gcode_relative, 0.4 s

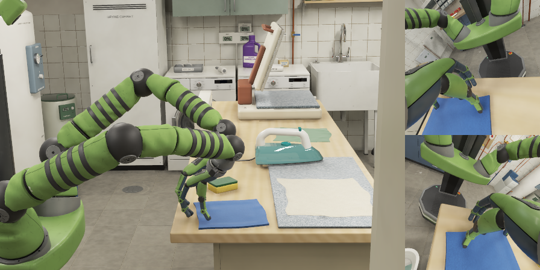R 585 -20 910, -1 1 -100, -92 39 1, 49, tips 15 9 146, 23 73 144, 6 73 144. L 563 108 911, -1 -1 -100, 86 52 -2, 49, tips 15 -9 146, 23 -72 143, 6 -73 143. Camera 713 -1742 1621, -6 97 -25, 100 6 -3

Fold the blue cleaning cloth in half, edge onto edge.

T1 G91 G1 X1.7 Y-6.4 Z-10.9 A0.0 B0.0 C0.0 S49.0
T2 G91 G1 X2.2 Y-3.5 Z-12.1 A0.7 B-0.1 C0.0 S48.9
